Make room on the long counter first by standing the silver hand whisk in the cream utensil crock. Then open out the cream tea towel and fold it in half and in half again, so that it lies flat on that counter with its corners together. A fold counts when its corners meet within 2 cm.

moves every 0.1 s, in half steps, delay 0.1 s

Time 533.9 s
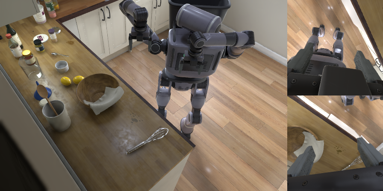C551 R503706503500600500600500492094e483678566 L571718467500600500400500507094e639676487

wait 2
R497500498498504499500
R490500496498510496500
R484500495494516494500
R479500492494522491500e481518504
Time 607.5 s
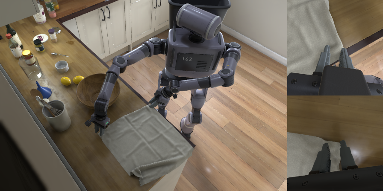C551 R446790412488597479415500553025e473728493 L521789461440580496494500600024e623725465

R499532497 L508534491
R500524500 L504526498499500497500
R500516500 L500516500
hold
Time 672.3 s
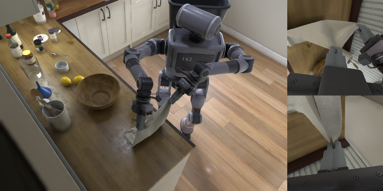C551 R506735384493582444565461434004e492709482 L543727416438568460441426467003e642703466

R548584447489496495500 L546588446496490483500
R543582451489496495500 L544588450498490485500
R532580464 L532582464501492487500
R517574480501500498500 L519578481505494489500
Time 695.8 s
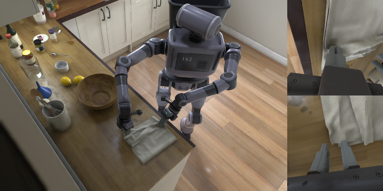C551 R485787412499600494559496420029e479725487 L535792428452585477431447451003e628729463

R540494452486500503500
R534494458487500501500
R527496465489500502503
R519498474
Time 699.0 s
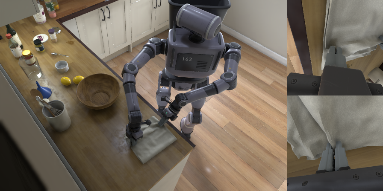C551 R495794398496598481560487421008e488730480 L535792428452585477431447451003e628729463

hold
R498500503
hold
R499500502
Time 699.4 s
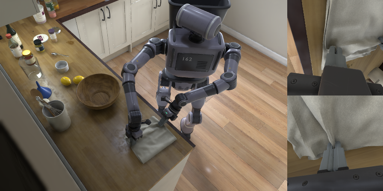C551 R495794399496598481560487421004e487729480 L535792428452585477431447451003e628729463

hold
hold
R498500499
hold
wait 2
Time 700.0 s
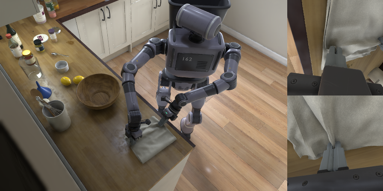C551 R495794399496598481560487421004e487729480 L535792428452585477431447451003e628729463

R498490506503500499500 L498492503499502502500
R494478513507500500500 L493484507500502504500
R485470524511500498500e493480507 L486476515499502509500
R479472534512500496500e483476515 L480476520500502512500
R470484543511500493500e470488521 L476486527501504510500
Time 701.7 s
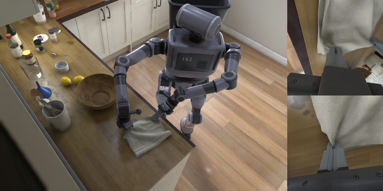C551 R484788415503600496560495420004e476725489 L526788438439577481436438454003e628728463

R501514498503500502500 L495512508502500501500
R502518497 L495514508
R503520492502500501500 L494514506
R503518488 L495512504
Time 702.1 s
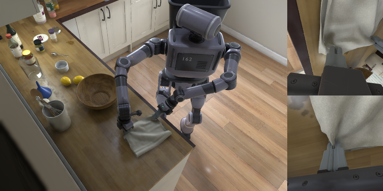C551 R484791414502600497560497420004e478726488 L526790439439577481436438454003e628729463

R504516486 L497510501
R503514488 L499508497
R505510489499500502500 L498506499
R503508492 L500504500
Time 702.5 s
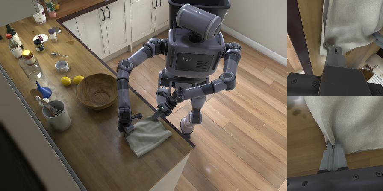C551 R485794412502600498560497420004e481729485 L525792440439577481436438454003e627731463

R500510496 L500504500
hold
hold
hold
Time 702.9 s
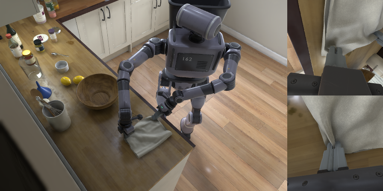C551 R485795411501600497559497420004e482729484 L525793440439577481436438454003e627731463

R502504501501500498510 L499498497500500500506
R503504499501500498511 L498498499500500500511
L500498500
R502504497500500500517 L500498500500502500514
R503504495 L501496498
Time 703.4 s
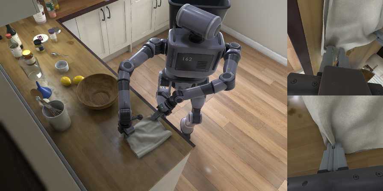C551 R486795411502600498559497420013e482729483 L525792440439577481436438454020e627731463

R504502493500500500505 L501496498500500500505
R503500495 L500496500
R503500495500500500506 L500498500
R503500495 L503492502
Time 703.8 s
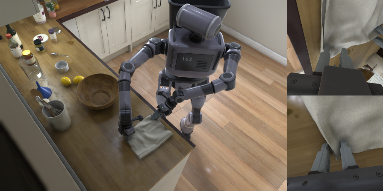C551 R487795409502600498559497420032e484730482 L525791440439577481436438454025e627731463

R505500496500500500506 L508486503
R505500496 L510484504
R504500493 L510484504
R504500493 L509484501
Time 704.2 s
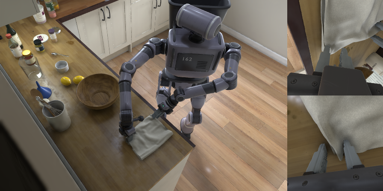C551 R487795408502600498559497420038e485730482 L526789440439577481436438454025e628729463

R503500495 L508484503e506482499
R502502497 L510484504
L510486504
L506492502
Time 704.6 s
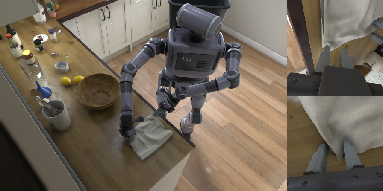C551 R488795407502600498559497420038e487730480 L529785441439577481436438454025e631725462

hold
hold
hold
R500494500 L500500500
R500486500
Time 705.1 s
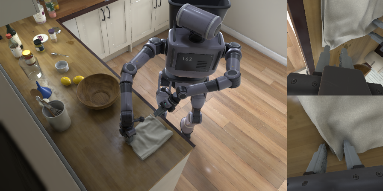C551 R488795407502600498559497420038e486730480 L529784441439577481436438454025e631724462

R498474499
R498464499499500502497
R498458499496496502500
R498464503495492504492
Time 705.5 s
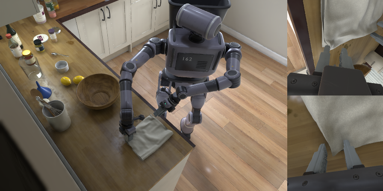C551 R488789407501600497560497420038e486728481 L529784441439577482436438454025e631724462

R494478506490484505500
R491492506484476506486
R489500507480472509500
R490502508480470509493
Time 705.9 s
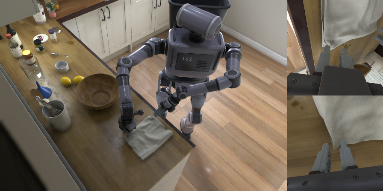C551 R486785408498599488570493429024e480724486 L529784441439577481436438454025e631724462

R492502509480470509500
R492500509479470508494
R491500506479470508500
R491500506479470510496
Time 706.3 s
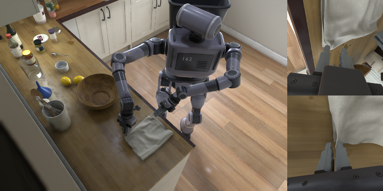C551 R484785410495595469586488450011e469724497 L529784441439577482436438454025e631724462

R493500507479470510500
R495500508480472509495
R495500508482476505500
R496500507485480505500
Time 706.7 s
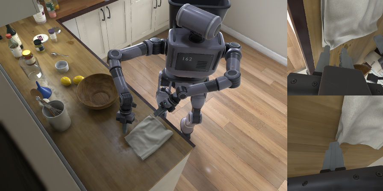C551 R482785411496590456594489468000e465725503 L529784441439577482436438454025e631724462

R498500503491486504500
R499500502495492504500e495494511
hold
hold
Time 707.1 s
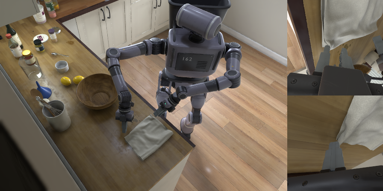C551 R482785412498587450597490478000e462726508 L529784441439577482436438454025e631724462

hold
R500502500501502498500 L498500499
R501502498504504498500 L497500501500500500497
R502502497508510495500 L494502501502500501500
R502502497511516493500 L493502503501500503500
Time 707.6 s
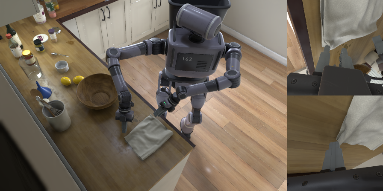C551 R482785412498587451597489476000e462725507 L529784441439577481436438454025e631724462

R503502495516522494500 L491504504500500504495
R503502492519526493500 L488504504500500504491
R505504492520526491500 L488504504501500506500
R504504493521528490500 L486504503501502506497
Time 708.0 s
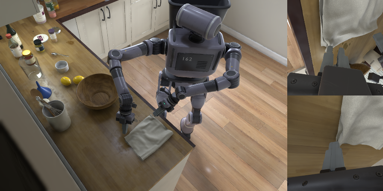C551 R482786411496592461591488461000e466724501 L526785442437575482438437454013e630726462

R506502494521528490500 L486504503500502504500
R506502494520528491500 L488504504500500504500
R504504493520528491500 L488504504500500504500
R505502492520528491500 L488504504501500506491
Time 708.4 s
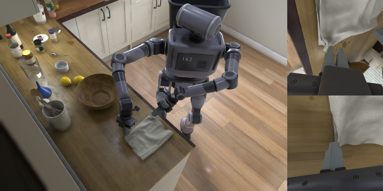C551 R484786410497597477580488442000e472724493 L524786442434573482440435454009e629727463

R507504493518526490500 L488504504500500504500
R507504493517522492500 L491506504500500504500
R506510494510514495500 L494514501500500500500
R506518494506506499500 L501522498500500496500
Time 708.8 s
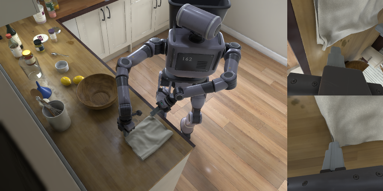C551 R485787408501600491567492426000e481726485 L521787443432571483442433454000e628729463

R504520493 L505520496502500494500
R508518491 L508516495500500493500
R509516489 L509514494500500493500
R508514491 L509512494500500493500
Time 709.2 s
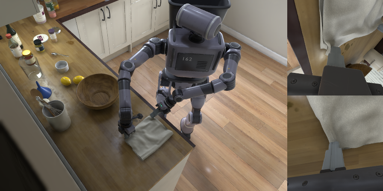C551 R487792407502600494565494424000e485729482 L522791443435574483439436454000e626731463

R504516493 L508512495502500494500
R503514495 L504510498500500496500
R501512498 L504506498
R501508498 L504504498
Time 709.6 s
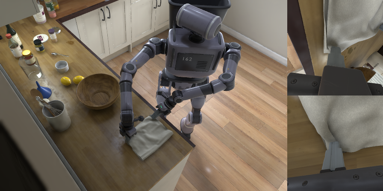C551 R488794405502600494565494424000e486730481 L523793442438576483437438454000e626732463

hold
L500502500501500498500
hold
hold
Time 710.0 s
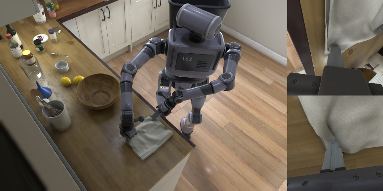C551 R488795405502600493565494424000e486730480 L524794442438577483436439454000e626732463

L501490498499500502500
L502480497
R500504500 L508468491499498502500
R500506500 L515464484498498499500
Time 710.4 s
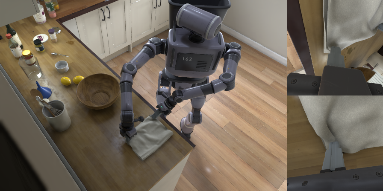C551 R488795405502600494565494424000e486730480 L524792441438576483437438454000e627731463

L531472463497496493500
L545486441494492487500
L555494428495490482500
L559498426496490481500
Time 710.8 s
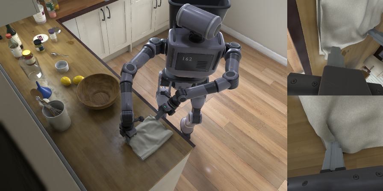C551 R488795405502600493565494424000e486731480 L532786432444579478435440453000e631726462

L557500425496490481500
L553506432497490482500
L539516449499492487500
L525528468499494490500
